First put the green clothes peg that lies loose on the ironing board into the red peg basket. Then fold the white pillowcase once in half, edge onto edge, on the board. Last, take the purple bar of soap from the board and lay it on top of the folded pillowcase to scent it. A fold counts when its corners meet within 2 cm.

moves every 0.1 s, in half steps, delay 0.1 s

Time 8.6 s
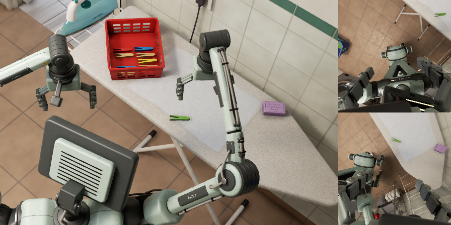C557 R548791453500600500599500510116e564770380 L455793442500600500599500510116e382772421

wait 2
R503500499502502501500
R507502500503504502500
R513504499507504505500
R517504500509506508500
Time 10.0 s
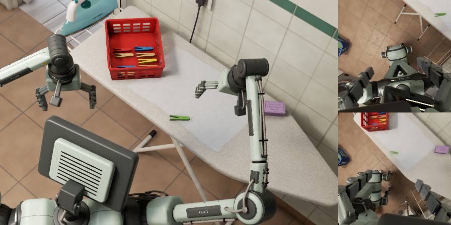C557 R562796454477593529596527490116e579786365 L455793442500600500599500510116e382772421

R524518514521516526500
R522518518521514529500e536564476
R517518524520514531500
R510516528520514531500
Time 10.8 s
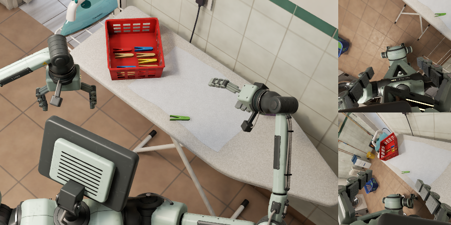C557 R566803467447560560568572487116e595817362 L455793442500600500599500510116e382772421

R474520541502504536500e524570536
R469530542492504533500e521564546
R464544541480502532500e519558554
R459560538469502527500e513550562
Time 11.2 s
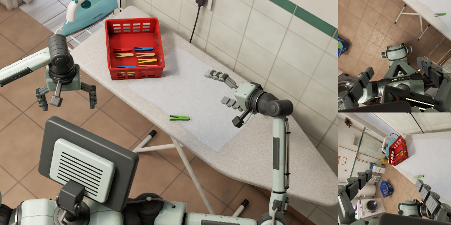C557 R559810476435547559546587481116e599832372 L455793442500600500599500510116e382772421

R455574537458502519500e510542570 Le499500502
R450580534451502515500e505532577
R446578529448502508500
R448578522445504499500
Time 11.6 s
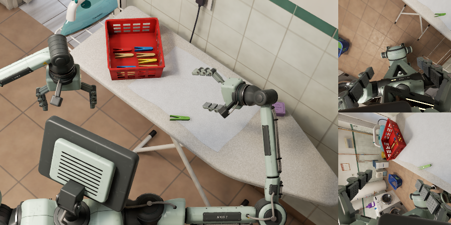C557 R548827484429557541535579449116e601838388 L455793442500600500599500510116e383773421

R450566519450508492500e493500578
R454560514454510485500e489488568
R460552509456512479500e486476563 Le497498501
R467546506460514477500
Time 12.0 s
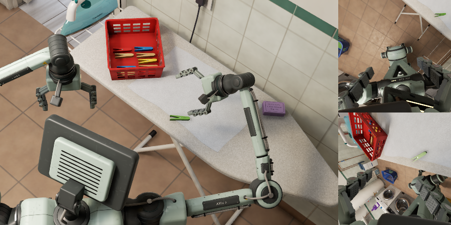C557 R538841487436574523536555424116e599838402 L454793442500600500599500510116e382771421

R472538505456522469500e479454566
R477532506458526462500e475436561 Le501498498
R489524502471524465500
R504518501477524470500e480460532
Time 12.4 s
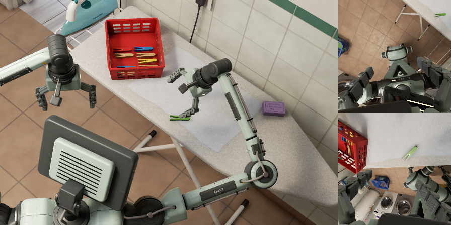C557 R534848488459591508531522407116e594828414 L454793442500600500599500510116e382772421

R509512501482522470500e481452524
R513504499487522469500
R514502497490522472500e483462515
R516500499493522475500
